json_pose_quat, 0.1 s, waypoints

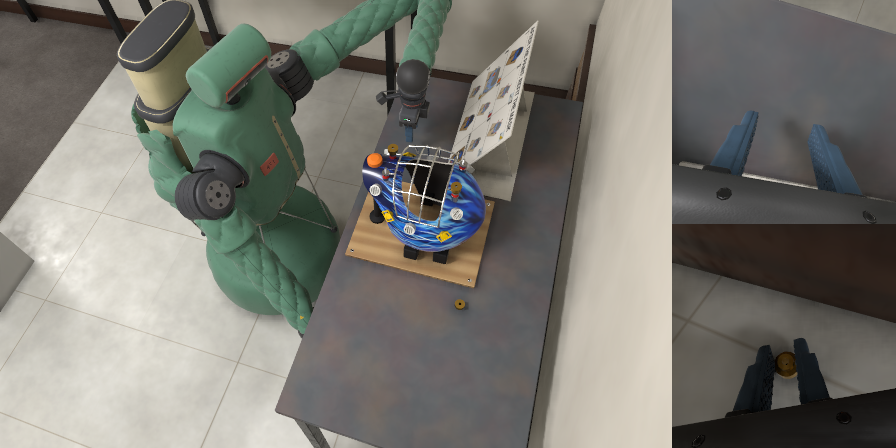R 929 -56 31, 58 50 -64, 65 -76 0, 20. L 504 198 791, 0 0 -100, -13 99 0, 48. Base. Camera 881 -822 2044, -30 44 -85, 90 43 -10
{"right": {"position": [0.929, -0.056, 0.031], "rotation": [0.147, -0.850, -0.314, -0.397], "gripper": 0.020}, "left": {"position": [0.504, 0.198, 0.791], "rotation": [0.001, -0.063, 0.998, -0.002], "gripper": 0.048}, "base": [0.000, 0.000, 0.000]}

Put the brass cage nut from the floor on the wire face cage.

{"right": {"position": [0.929, -0.057, 0.025], "rotation": [0.145, -0.848, -0.318, -0.398]}}
